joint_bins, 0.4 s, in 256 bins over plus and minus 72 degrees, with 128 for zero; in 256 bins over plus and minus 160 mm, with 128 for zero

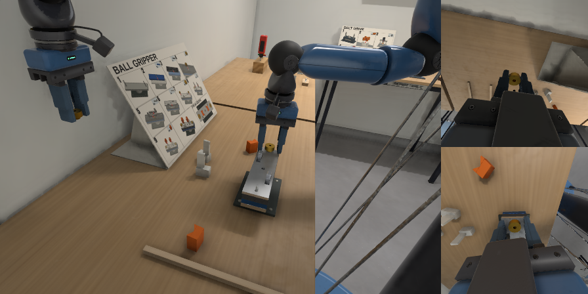R joints -22 -15 107 0 -93 103, 317 -119 93, -1 0 -100, -99 -16 1, 39. L joints -10 55 24 0 -80 9, 696 109 209, 0 0 -100, -2 -100 0, 25. Torso joints 838. Base. Camera 292 459 426, 23 -82 -52, -95 -30 6

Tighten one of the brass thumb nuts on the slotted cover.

127 128 128 127 128 46 107 128 128 128 128 128 128 52 128 128 128 128
